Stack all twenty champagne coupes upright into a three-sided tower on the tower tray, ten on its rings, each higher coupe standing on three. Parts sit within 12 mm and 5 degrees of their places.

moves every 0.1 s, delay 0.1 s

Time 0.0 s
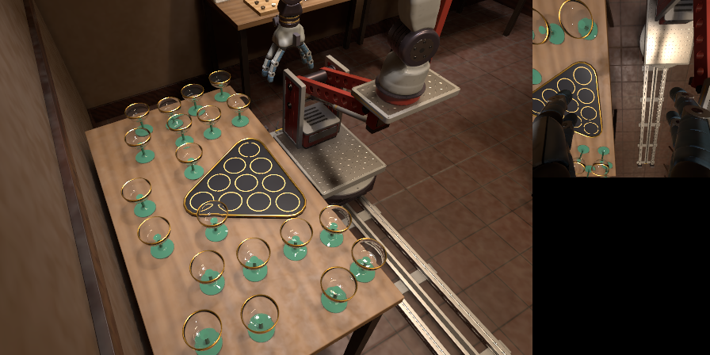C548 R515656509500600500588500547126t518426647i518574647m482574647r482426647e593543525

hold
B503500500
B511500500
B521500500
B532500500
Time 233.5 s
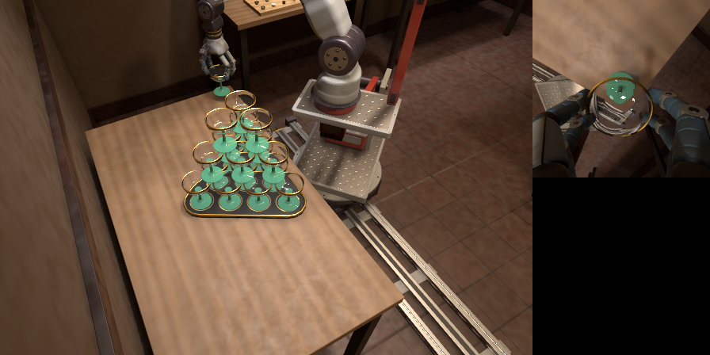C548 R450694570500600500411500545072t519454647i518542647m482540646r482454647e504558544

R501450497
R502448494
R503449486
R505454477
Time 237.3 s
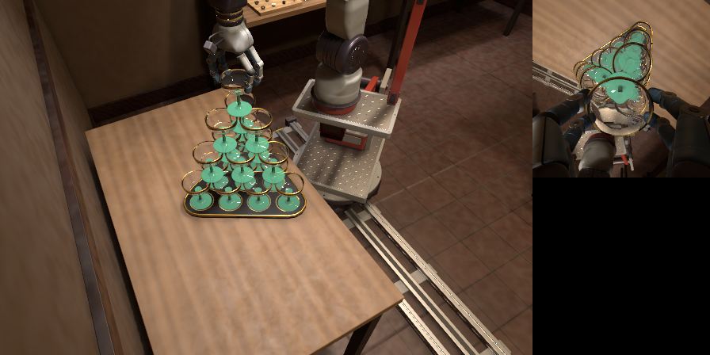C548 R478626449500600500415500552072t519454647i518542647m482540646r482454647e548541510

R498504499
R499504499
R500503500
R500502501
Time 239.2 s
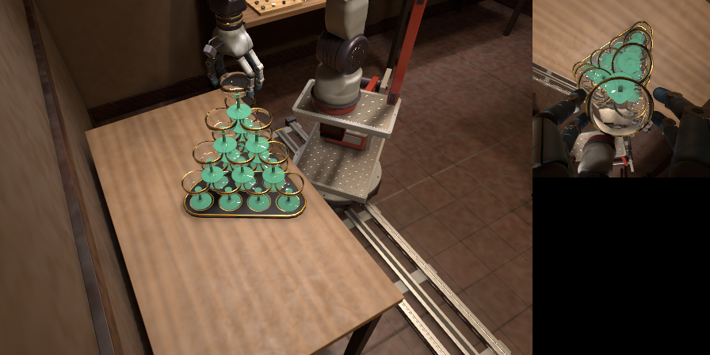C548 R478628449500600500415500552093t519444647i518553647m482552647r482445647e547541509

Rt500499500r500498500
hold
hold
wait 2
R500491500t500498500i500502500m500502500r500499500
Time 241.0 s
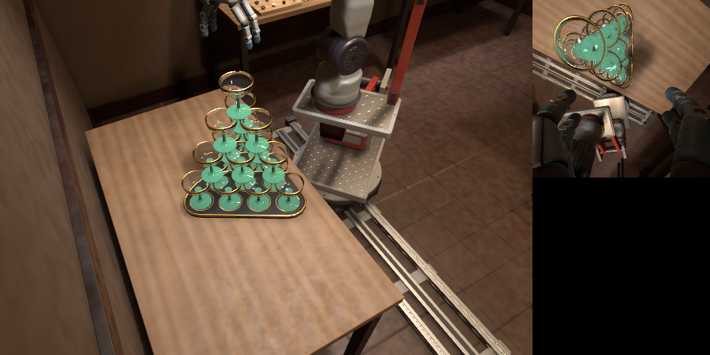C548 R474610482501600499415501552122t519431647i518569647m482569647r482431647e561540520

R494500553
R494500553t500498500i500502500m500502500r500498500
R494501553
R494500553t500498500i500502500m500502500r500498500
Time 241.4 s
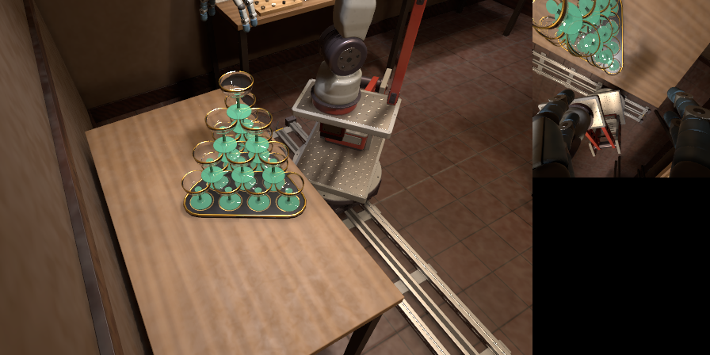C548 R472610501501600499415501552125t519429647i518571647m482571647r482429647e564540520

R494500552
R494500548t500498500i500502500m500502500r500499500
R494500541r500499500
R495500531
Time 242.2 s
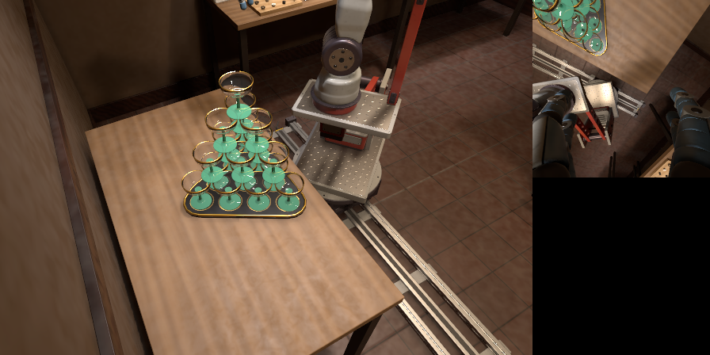C548 R468610533500600499415501552126t519426647i518574647m482574646r482426647e561540518

hold
hold
hold
hold
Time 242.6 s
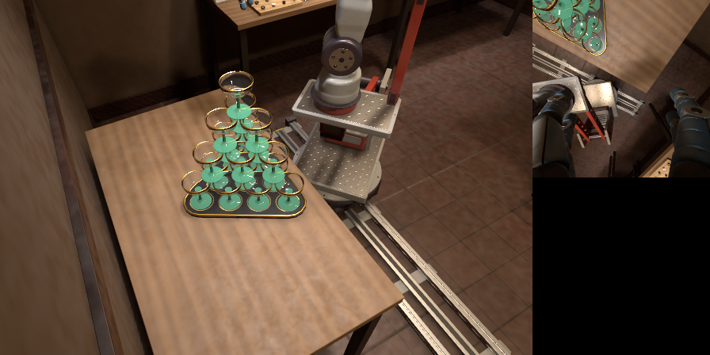C548 R468610533500600500415500552126t519426647i518574647m482574646r482426647e561540518

hold
hold
hold
hold
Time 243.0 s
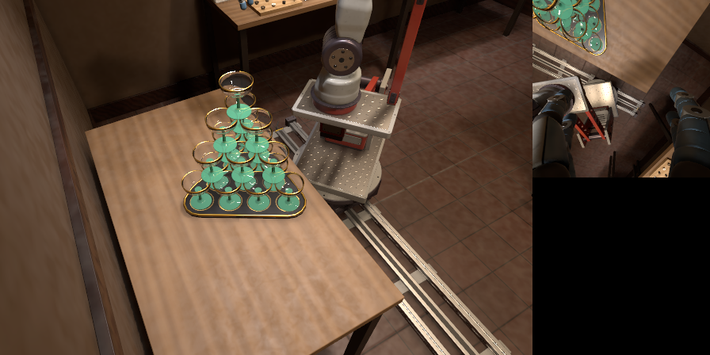C548 R468610533500600500415500552126t519426647i518574647m482574646r482426647e561540518

hold
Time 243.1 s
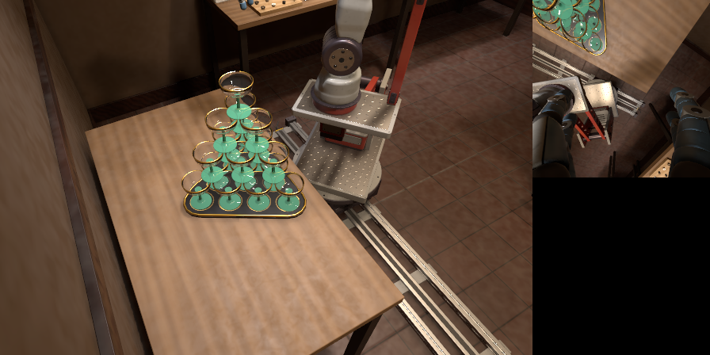C548 R468610533500600500415500552126t519426647i518574647m482574646r482426647e561540518

hold
hold
hold
hold
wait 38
done
